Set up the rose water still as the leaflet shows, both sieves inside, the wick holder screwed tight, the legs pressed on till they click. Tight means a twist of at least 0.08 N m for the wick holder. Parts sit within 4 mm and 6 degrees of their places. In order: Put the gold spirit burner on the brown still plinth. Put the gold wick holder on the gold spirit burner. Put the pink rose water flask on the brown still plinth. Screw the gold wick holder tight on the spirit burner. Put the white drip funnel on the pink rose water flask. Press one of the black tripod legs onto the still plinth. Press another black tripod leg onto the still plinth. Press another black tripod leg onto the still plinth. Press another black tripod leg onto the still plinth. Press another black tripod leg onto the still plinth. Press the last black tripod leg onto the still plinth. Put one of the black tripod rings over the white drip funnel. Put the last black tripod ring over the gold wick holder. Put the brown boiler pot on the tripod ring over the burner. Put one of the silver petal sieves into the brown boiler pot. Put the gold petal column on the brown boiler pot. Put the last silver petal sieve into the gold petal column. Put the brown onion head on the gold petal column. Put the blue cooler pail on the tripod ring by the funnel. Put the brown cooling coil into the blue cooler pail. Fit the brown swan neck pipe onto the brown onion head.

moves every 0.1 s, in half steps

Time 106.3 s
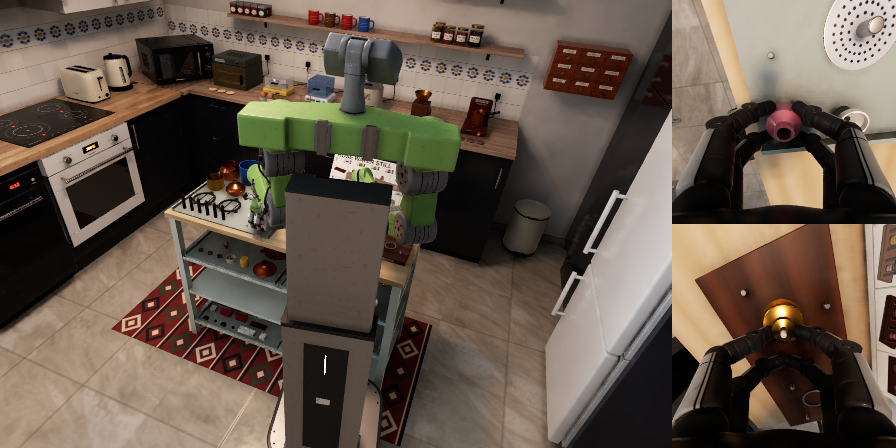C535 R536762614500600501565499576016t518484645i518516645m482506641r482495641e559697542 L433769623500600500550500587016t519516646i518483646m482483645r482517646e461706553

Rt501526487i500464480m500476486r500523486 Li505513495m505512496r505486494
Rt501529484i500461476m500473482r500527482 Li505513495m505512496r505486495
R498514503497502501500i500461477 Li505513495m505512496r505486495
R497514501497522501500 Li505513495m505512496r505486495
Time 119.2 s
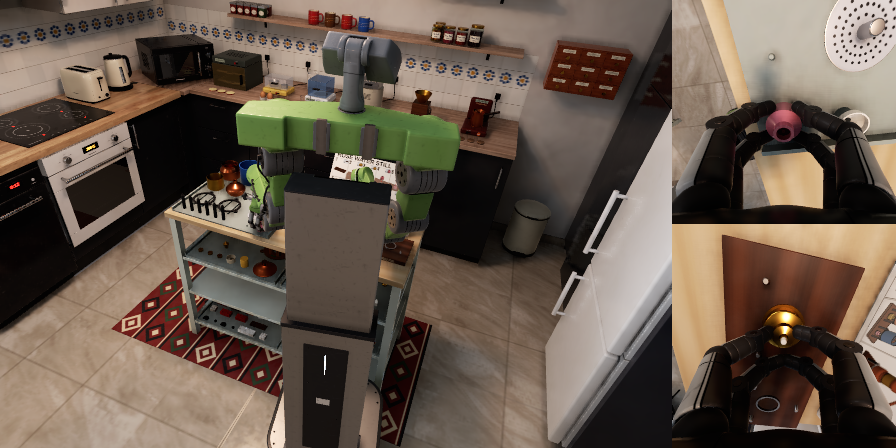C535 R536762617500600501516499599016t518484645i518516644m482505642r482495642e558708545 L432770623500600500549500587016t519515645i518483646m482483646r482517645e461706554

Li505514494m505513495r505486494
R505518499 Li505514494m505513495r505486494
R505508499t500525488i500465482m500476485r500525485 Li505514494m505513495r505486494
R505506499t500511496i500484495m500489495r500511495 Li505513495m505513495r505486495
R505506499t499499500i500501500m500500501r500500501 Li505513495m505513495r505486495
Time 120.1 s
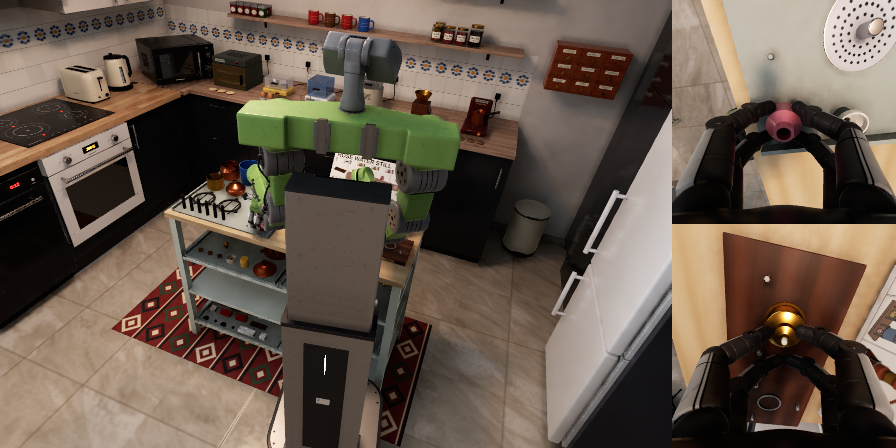C535 R536762617500600501516499599022t518481645i518519645m482507642r482492642e558708545 L433770624500600500549500587016t519515645i518483646m482483646r482517645e461706553

Ri500503500m500503500r500497500 Li505513495m505513495r505486495
Rt500498500 Li505513495m505513495r505486495
Rt500501500 Li505513495m505513495r505486495
Rt500500501i500501501m500508502r500492502 Li505513495m505513495r505486494
R501484503t500499501m500511503r500489503 Li505513495m505513495r505486494
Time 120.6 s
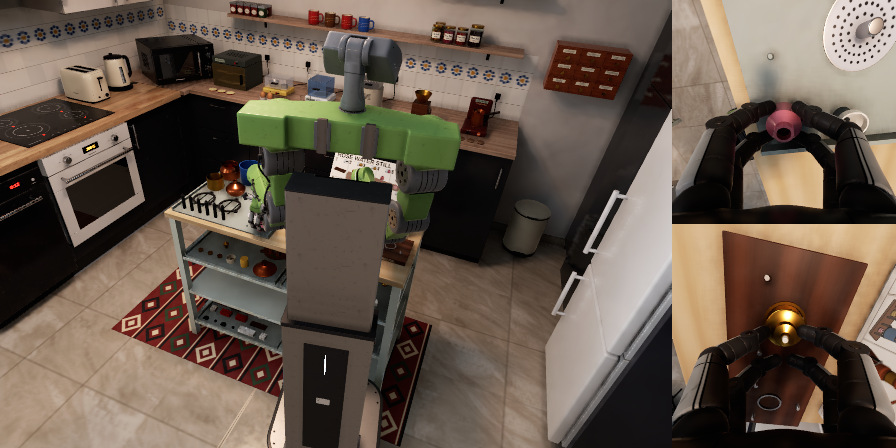C535 R536762616500600500516500599027t518479646i518522645m482511643r482489643e558708545 L433770624500600500549500587016t519515645i518483646m482483646r482517645e461706553

R503458502t500498501i500501502m500511504r500489504 Li505513495m505513495r505486494
R521436501i500501501m500508502 Li505513495m505513495r505486495
R544426497t500499500m500505501r500496501 Li505513495m505513495r505486495
R577430493502506501500t500499500m500503501 L503488502i505513495m505513495r505486495
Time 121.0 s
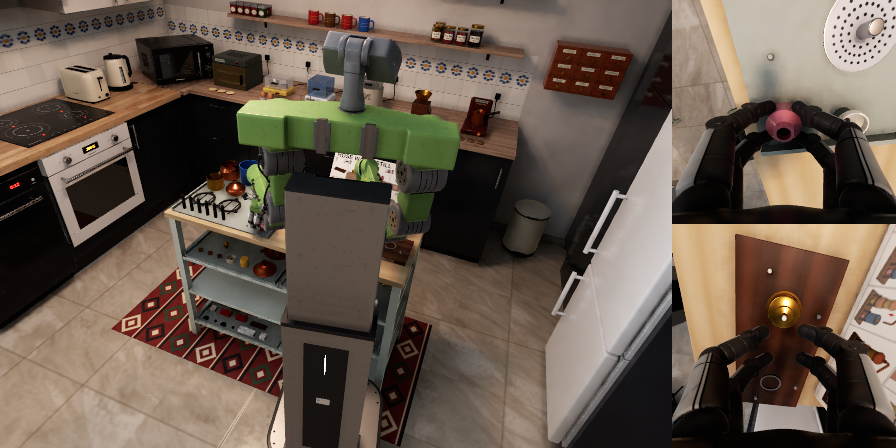C535 R540750616500600501516499599030t518477647i518523646m482522646r482478646e560706545 L433770624500600500549500587016t519515645i518483646m482483646r482517645e461706553

R605444489504512500500r500498500 L508470502i505513495m505513495r505486494
R624462484506518501500 L529454502i505513495m505513495r505486494
R631472484508522502500 L555446503500504500500i505513495m505513495r505486494
R634480483508522502500 L583448502500516500500t498491497i506516494m506515494r505484494
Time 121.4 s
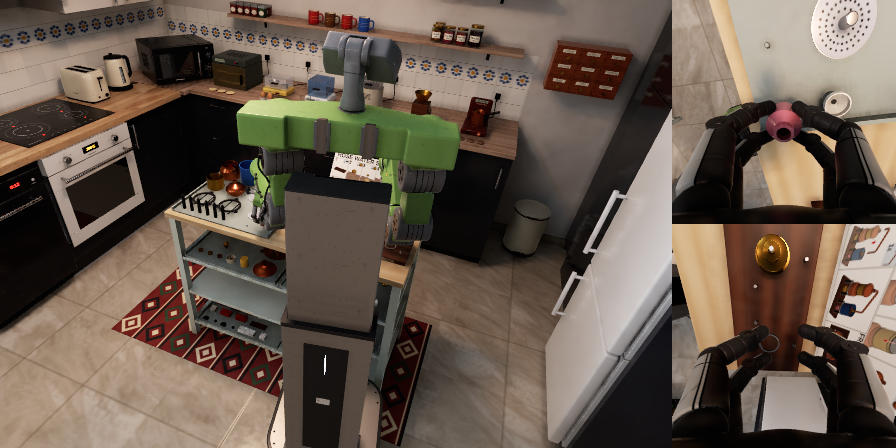C535 R563739613498600507527494596031t518476647i518523646m482524647r482477646e567706539 L438761624500600501550500586016t519515645i518483646m482483646r482517645e462705552

R633484485509520501500 L604454502500528500500t498489495i506518492m506518492r506482492
R631488481509518501500 L618464502498534499500t498488495i506520491m506520491r506480491
R631488477509518501500 L623468502498534499500i506520491m506520491r506480491
R631492470509518501500 L626474501498532499500i506519492m506519492r506480491
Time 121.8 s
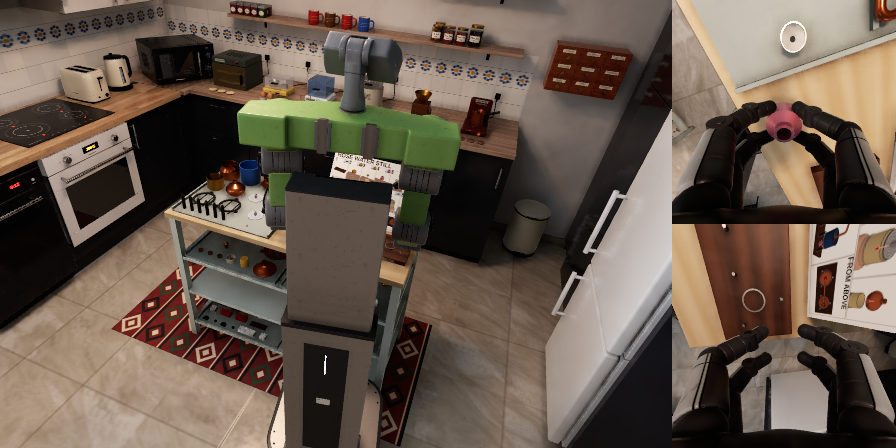C535 R590735608498599514540488591031t518476647i518523646m482524647r482476646e574707535 L461752623499600501568500574016t518516646i518484645m482484645r482516645e468703549

R630494464509520501500 L627476500498532499500i506519492m506519492r506480491
R626496455506520501500 L627480495498532499500i506519492m506519492r506480491
R621498447504520500500 L627482491498534499500i506519492m506519492r506480491
R617502438502522501500 L628488486498536499500i506519492m506519492r506480491
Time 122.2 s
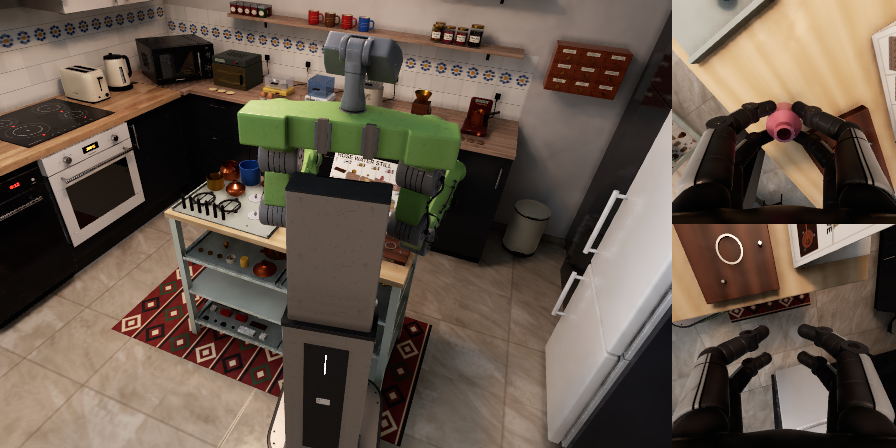C535 R615733599498598520552484584031t518476647i518523646m482524647r482476646e580707531 L486747622499600500583501556016t518516646i518484645m482484645r482516645e474701550

R614504429500522500500 L627490484497540498500i506519492m506519492r506480491
R605506419497522501500 L626496478497540498500i506519492m506519492r506480491
R596510411497520501500 L625500475497540498500i506519492m506519492r506480491
R587514403496522502500 L626508474498540499500i506519492m506519492r506480491
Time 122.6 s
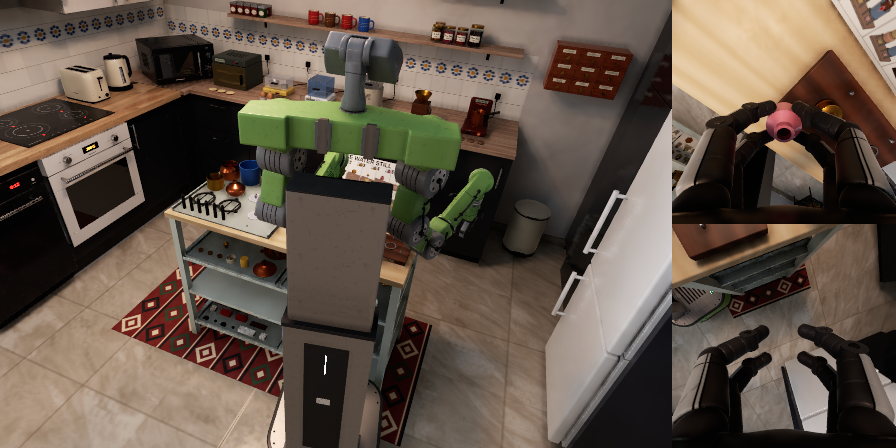C535 R636733582500598520565485575031t518476647i518523646m482524647r482476646e586706527 L512745617499600499595501531016t518516646i518484645m482484645r482516645e482699552

R581516397496522502500 L626512474498538499500i506519492m506519492r505480491
R571520391496524502500 L626514474498536499500i506519492m506519492r505480491
R560524387496526502500 L624516473501534498500i505519492m505519492r505480491
R543530383490530501500 L624520473502532497500i505519492m505519492r505480491
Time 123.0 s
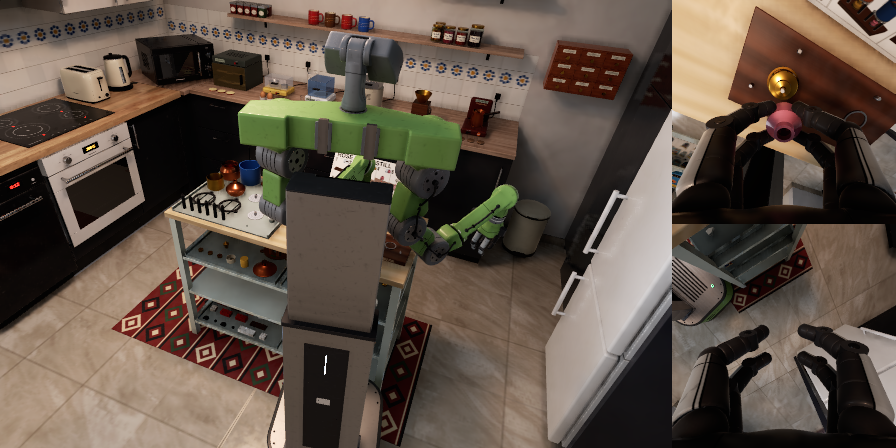C535 R651736560501598519577487563031t518476647i518523646m482524647r482476646e588706520 L537747611498600499600502505016t518516646i518484645m482484645r482516645e492698555

R524534379481532500500 L624524473502532497500i505519492m505519492r505480491
R498540380475534499500 L622530476500536496500i505519492m505519492r505480491
R477542383472536499500 L620536477500538496500i505519492m505519492r505480491
R466542398471538501500 L599546480502528497500i505519492m505519492r505480491
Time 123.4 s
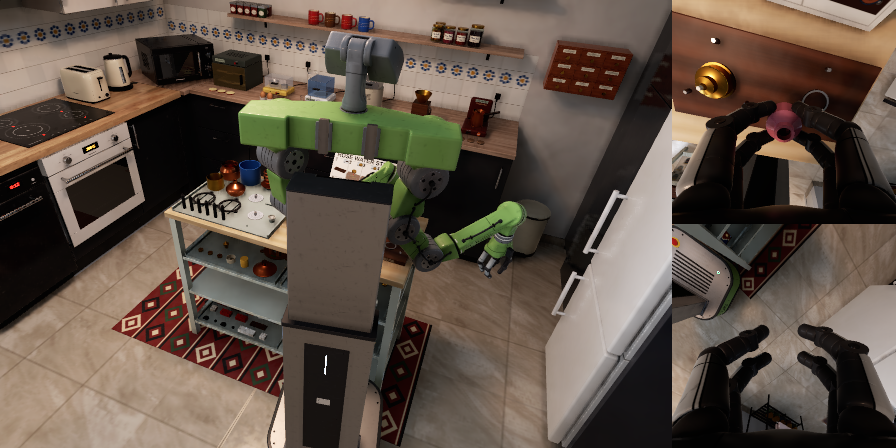C535 R651743534504600505589495544031t518476647i518523646m482524647r482476646e581708515 L561752605499600499598501480016t518516646i518484645m482484645r482516645e506695557

R465538411473536502500 L577554486i505519492m505519492r505480491
R472532431481524500500 L546556493i505519492m505519492r505480491
R477526449490512501500 L523548500499500497500i505519492m505519492r505480491
R487516471 L508534502i505519492m505519492r505480491
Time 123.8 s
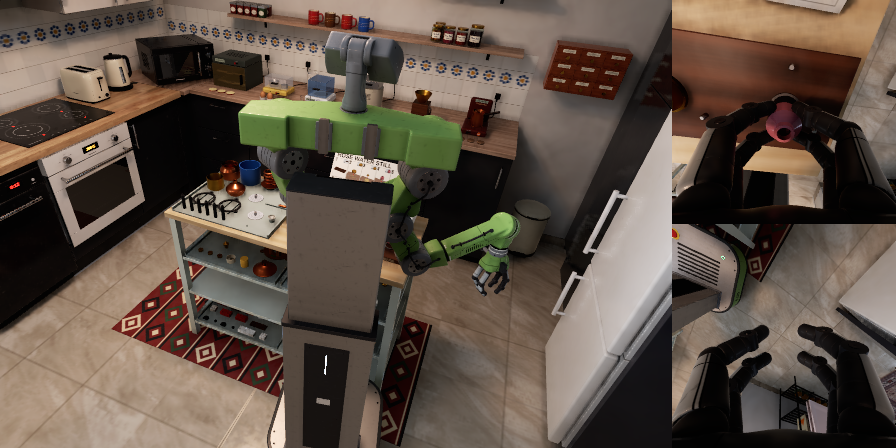C535 R646748520503600492596499529031t518476647i518523646m482524647r482476646e573710512 L572760602499600500597501475016t518516646i518484645m482484645r482516645e512694559

R496510491497500501500 Li505519492m505519492r505480491
R502506501 Lt499489495i505517493m505517493r505482492
Lt499492497i505512495m505513495r505487495
L504506505i505512495m505513495r505487495
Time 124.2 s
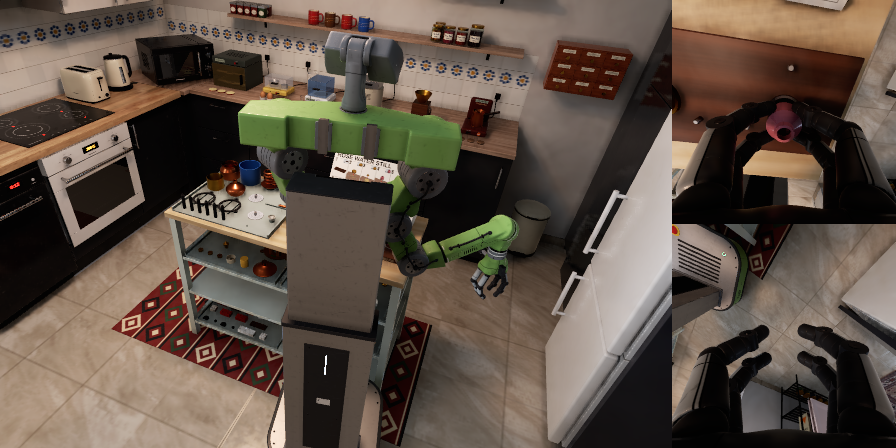C535 R644749517503600491596500528031t518476647i518523646m482524647r482476646e572710512 L572763602500600500597500475016t518516646i518484645m482483645r482517645e512695558

Li505513495m505513495r505487495
Li505513495m505513495r505486495
L504510505i505513495m505513495r505486495
L504514505i505513495m505513495r505486495
L505516503i505513495m505513495r505486494
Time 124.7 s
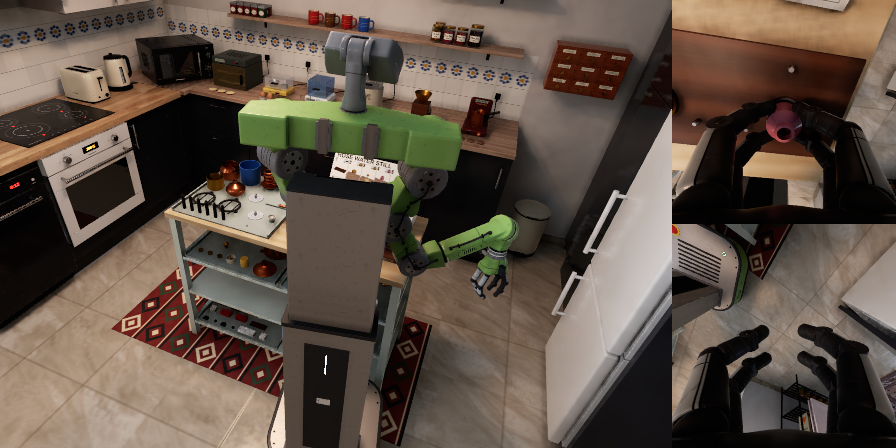C535 R644749517503600491596500528031t518476647i518523646m482524647r482476646e572710512 L572764603500600500597500475016t518516646i518484645m482483645r482517645e512695559

L503516502i505513495m505513495r505486494
L503516502501500498500i505513495m505513495r505486494
L505514503i505513495m505513495r505486495
L505514503i505513495m505513495r505486495
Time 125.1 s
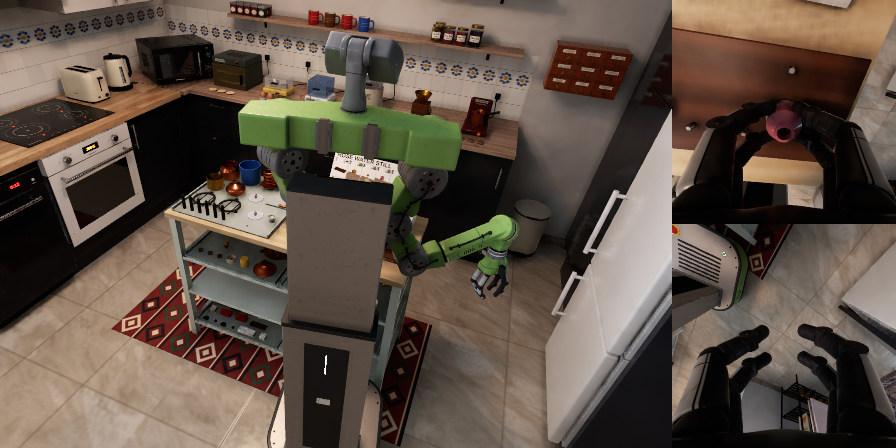C535 R644749517503600491596500528031t518476647i518523646m482524647r482476646e572710512 L572766602501600500597499475016t518516646i518484645m482483645r482517645e512696558

L505514503i505513495m505513495r505486495
Li505513495m505513495r505486494
Lt499490496i505515494m505515494r505484493
Lt499489495i505517493m505517493r505482492
L502510504t499487495i505519492m505520492r505480492
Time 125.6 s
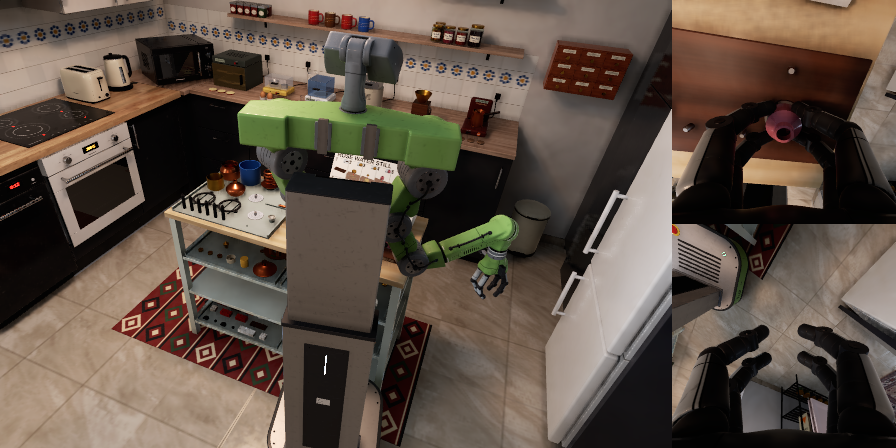C535 R644749517503600491596500528031t518476647i518523646m482524647r482476646e572710512 L572767602501600501597499475016t518515645i518484645m482483645r482516645e512696559

Li505519492m505520492r505480492
L502506504i505519492m505520492r505480492
Lt499492497i503512495m503512495r503488495
Lt500499499i501502499m501502499r501498499
Lt500501500i500499500m500499500r500501500
Lt500501500i500499500m500499500r500501500
Lt500502500i500498500m500498500r500502500
Lt500502500i500498500m500497500r500502500
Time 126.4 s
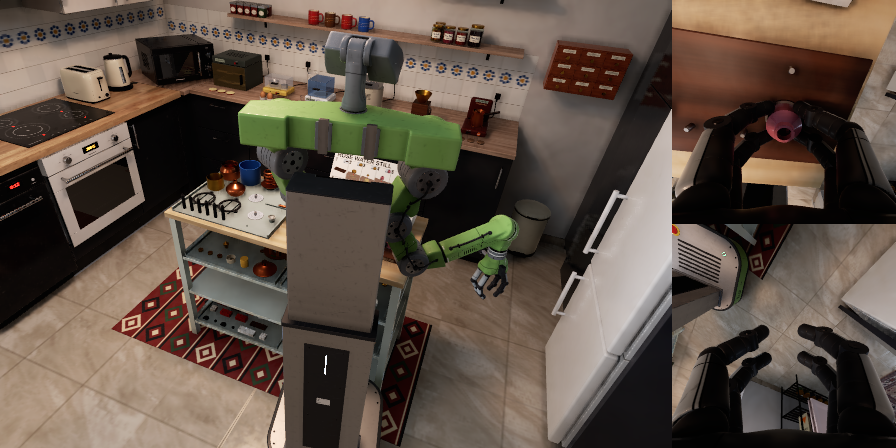C535 R644749517503600491596500528031t518476647i518523646m482524647r482476646e572710512 L572767603501600500597499475020t519517646i518482646m482481645r482519646e512696558

Lt500507500i500494500m500493500r500506500
L505504503t499508501i500493501m500492501r500507501
Lm500494501r500507501
Lt500503501i500497501m500498501r500503501
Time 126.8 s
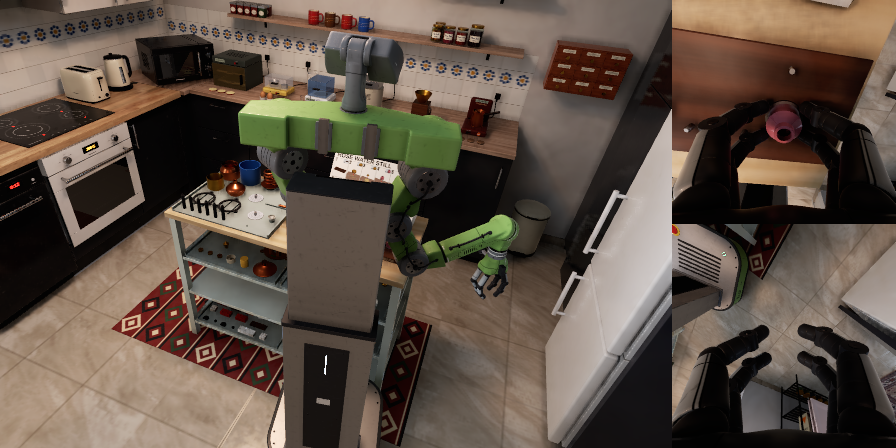C535 R644749517503600491596500528031t518476647i518523646m482524647r482476646e572710512 L572767603501600500597499475034t518525646i518475646m482474646r482525646e512696558

L503496502
L503472502
L500446504i500499500
L485424510499500502500
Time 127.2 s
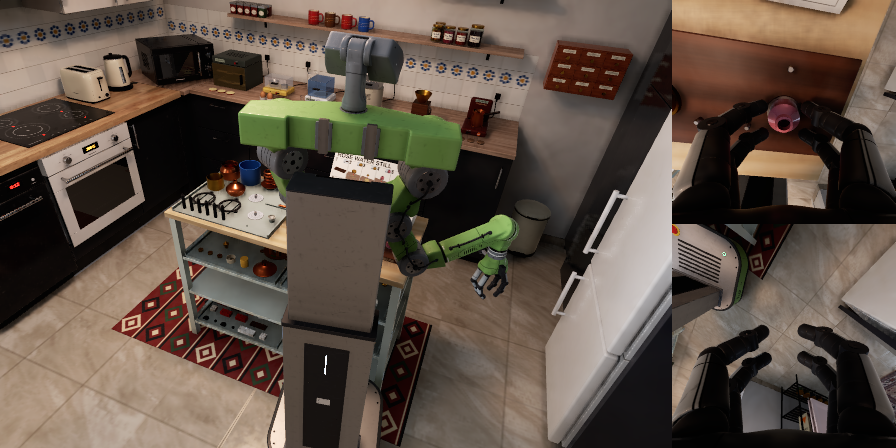C535 R644749517503600491596500528031t518476647i518523646m482524647r482476646e572710512 L572761603501600501597499475036t519526647i518474647m482474646r482526647e511695558

L459422517499494502500
L423440526499476502500m500499500
L393468533499464502500
L378488538498460503500
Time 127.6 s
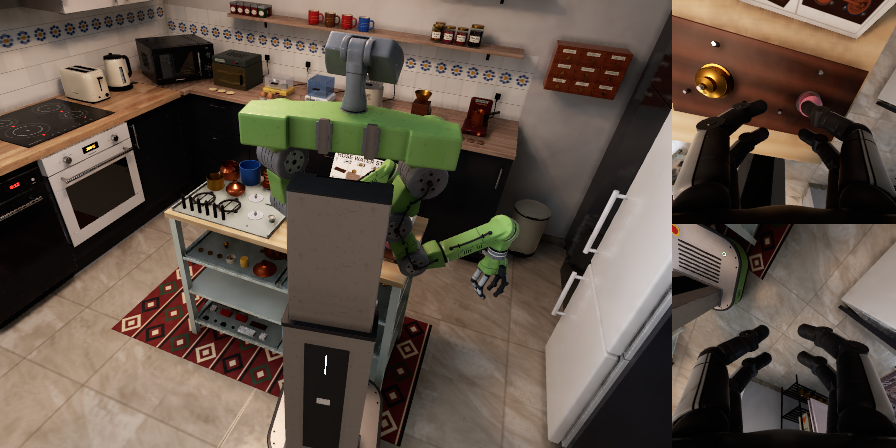C535 R644749517503600491596500528031t518476647i518523646m482524647r482476646e572710512 L557747607501600501599499489037t519526647i518473647m482474646r482526647e502696557

L376500539498460503500
L377506540498462503500
L377508540499462502500
L376510542499464502500
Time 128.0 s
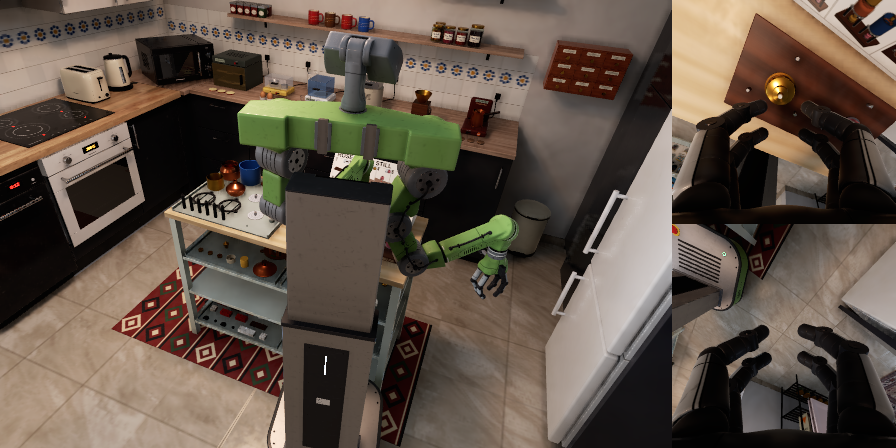C535 R644749517503600491596500528031t518476647i518523646m482524647r482476646e572710512 L531747615501600501599499516037t519526647i518473647m482473646r482526647e489699554

L375512541498464503500
L376512539498462503500
L376512539499462502500
L376514539499464502500
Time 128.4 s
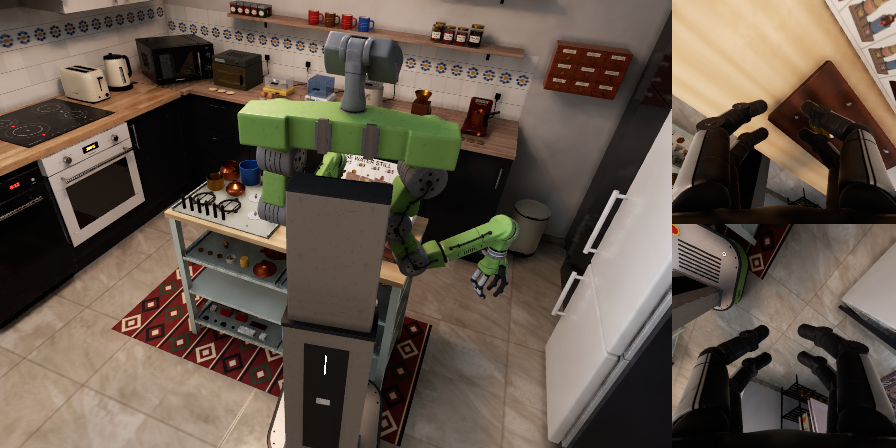C535 R644749517503600491596500528031t518476647i518523646m482524647r482476646e572710512 L505748622501600500591499541037t519526647i518473647m482473646r482526647e480701554

L376514539501464503500
L376516539500464504500
L375516541501462503500
L375516541499462502500
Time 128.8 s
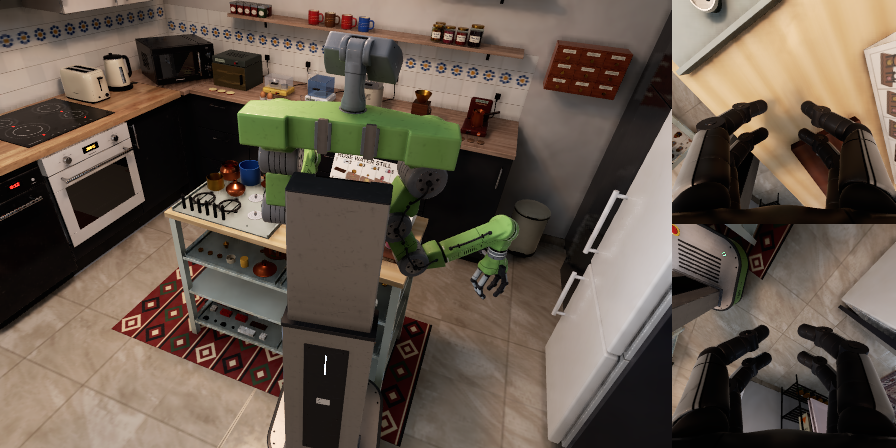C535 R644749517503600491596500528031t518476647i518523646m482524647r482476646e572710512 L479750630501600500578499563037t519526647i518473647m482473646r482526647e473701557

L374516538499462502500
L376518539501462503500
L381524538501462503500
L398534534501468503500
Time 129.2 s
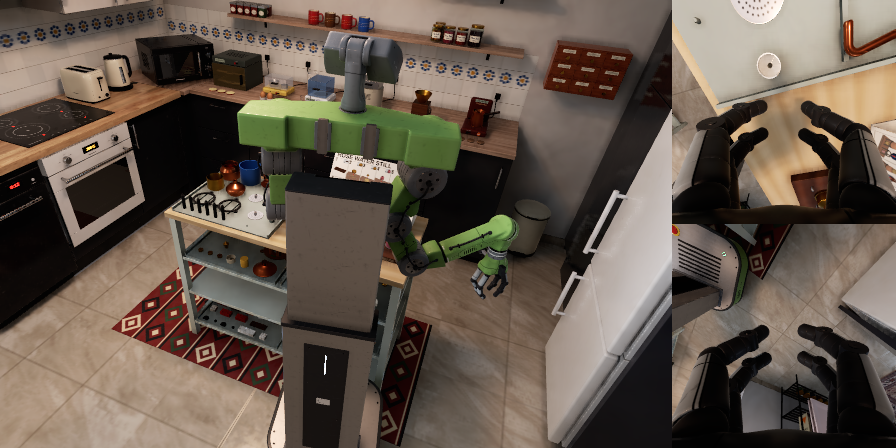C535 R644749517503600491596500528031t518476647i518523646m482524647r482476646e572710512 L456753636501600500561500580037t519526647i518473647m482473646r482526647e465700564

L422542525501478503500
L456546515
L483542508
L497526505
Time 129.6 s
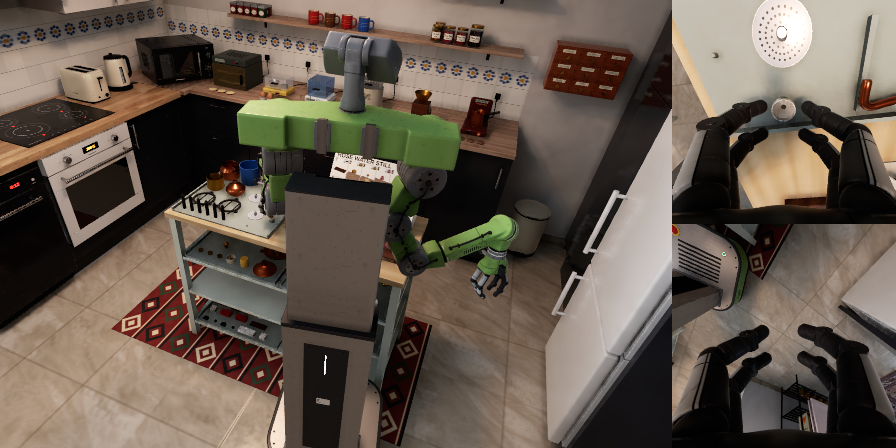C535 R644749517503600491596500528031t518476647i518523646m482524647r482476646e572710512 L442761640500600499550500587037t519526647i518473647m482473646r482526647e461700568

L501512503502500501500
hold
hold
L502514504
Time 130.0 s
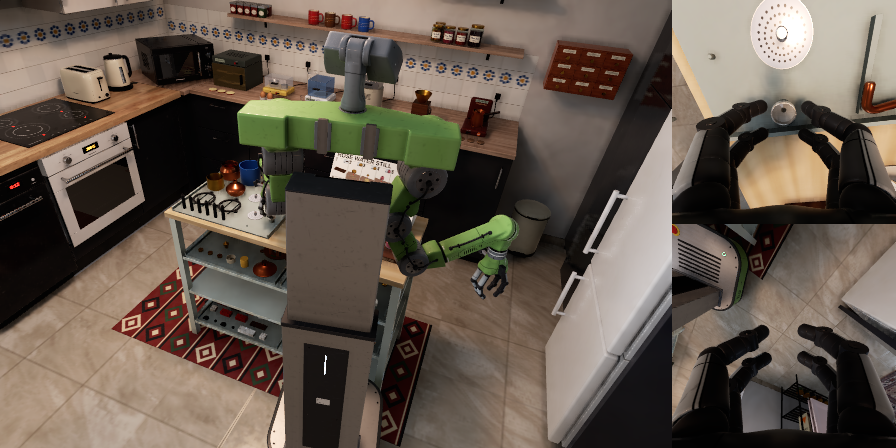C535 R644749517503600491596500528031t518476647i518523646m482524647r482476646e572710512 L442763640500600500550500587037t519526647i518473647m482473646r482526647e461701568

L502526504
L502530501
L501524503
L502516501
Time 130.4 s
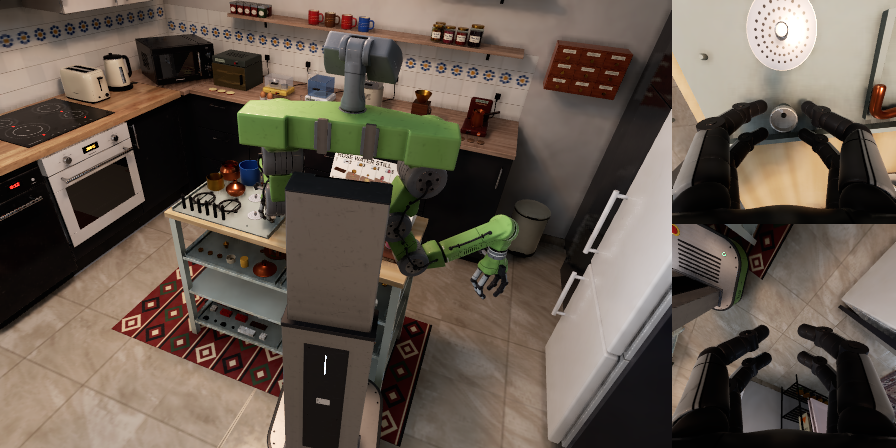C535 R644749517503600491596500528031t518476647i518523646m482524647r482476646e572710512 L442767640500600500550500587037t519526647i518473647m482473646r482526647e461701568

hold
hold
L502502504t500497500i500503500m500502500r500497500
Lt500494500i500505500m500505500r500495500
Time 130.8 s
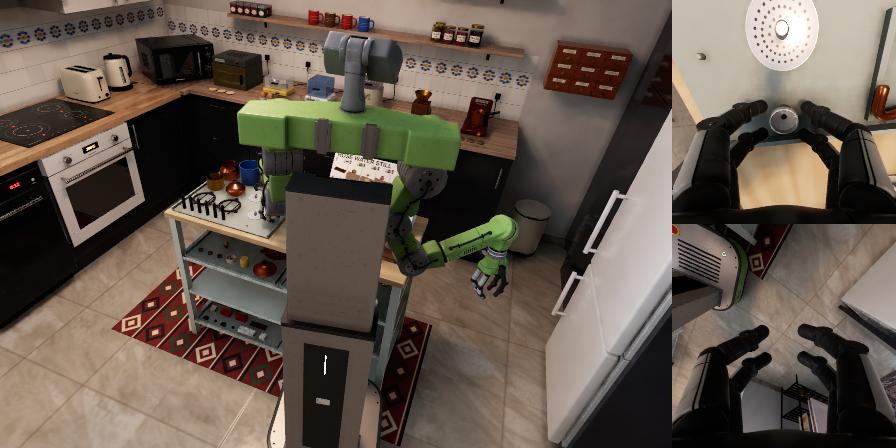C535 R644749517503600491596500528031t518476647i518523646m482524647r482476646e572710512 L442768640500600500550500587034t519525647i518474647m482474646r482525647e461702568

Li500505500r500495500
Lt500494500i500505500m500504500r500495500
Lt500494500i500505500m500505500r500495500
Lt500495500i500505500r500495500
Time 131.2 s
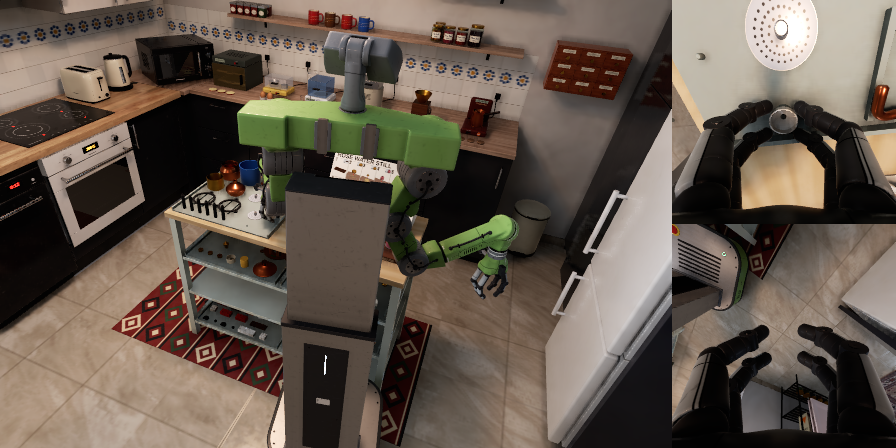C535 R644749517503600491596500528031t518476647i518523646m482524647r482476646e572710512 L442768640500600500550500587021t519517647i518480647m482480646r482519647e461702568

Lt500494500i500505500m500504500r500495500
Lt500495500i500505500m500505500r500495500
Lt500495500i500505500r500495500
Lt500494500i500505500m500505500r500495500
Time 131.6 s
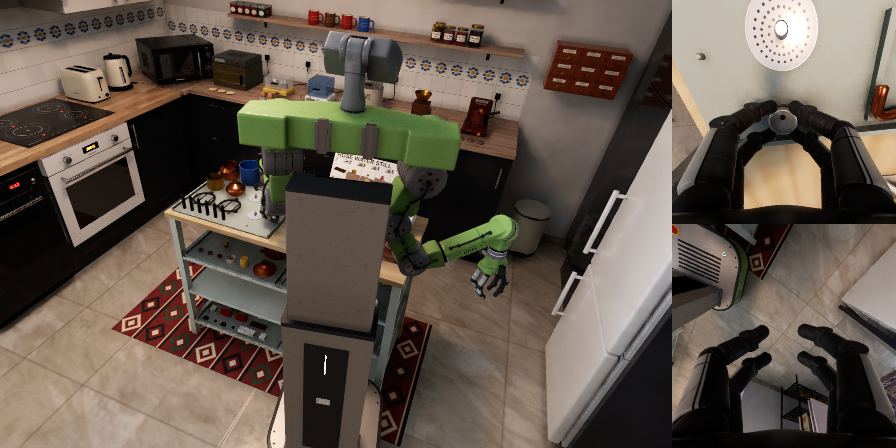C535 R644749517503600491596500528031t518476647i518523646m482524647r482476646e572710512 L442768640500600500550500587011t519512647i518485647m482484647r482514647e461702568

Lt500500499i500501500m500500501r500498500
Lt500496498i500506498m500505498r500495498
Lt500493496i500511495m500510495r500490495
Lt500490496i500514494m500514494r500487494
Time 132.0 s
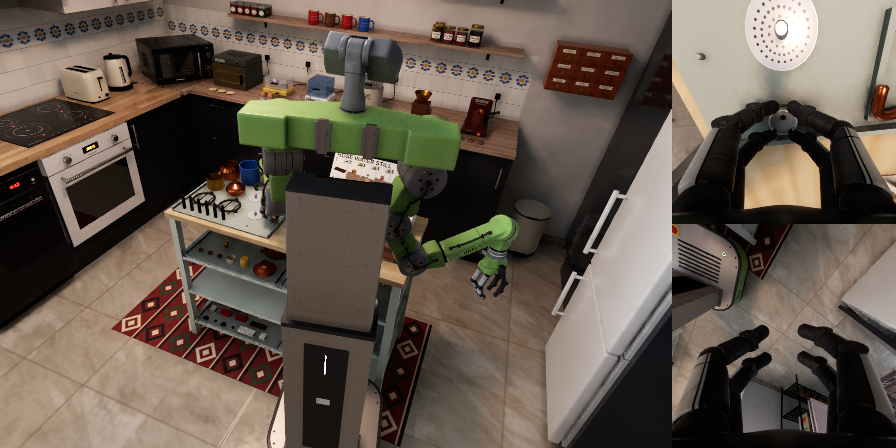C535 R644749517503600491596500528031t518476647i518523646m482524647r482476646e572710512 L442768640500600500550500587007t519510646i518487646m482486646r482512646e461702568

Lt500494498i500508497m500508497r500492497
hold
Lt499495498
Li500508497
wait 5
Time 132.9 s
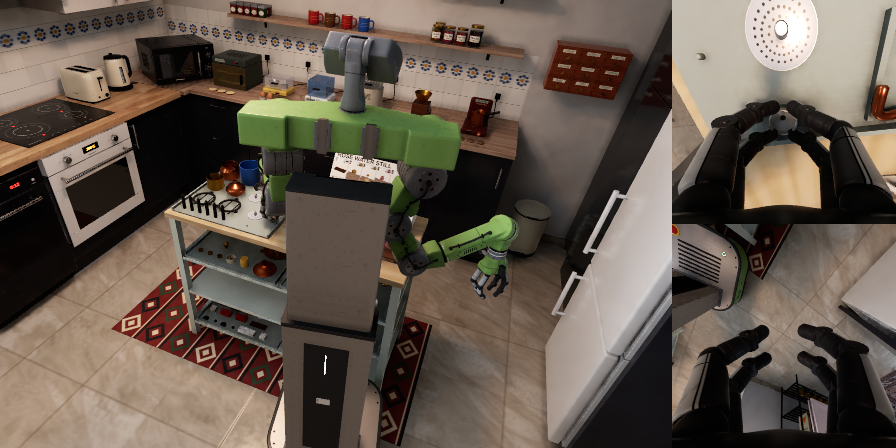C535 R644749517503600491596500528031t518476647i518523646m482524647r482476646e572710512 L442768640500600500550500587006t519510646i518487646m482486646r482512646e461702568

L501484503
L506464501
L527448493
L555444487499506502500t499494497i500509496m500508497r500491496
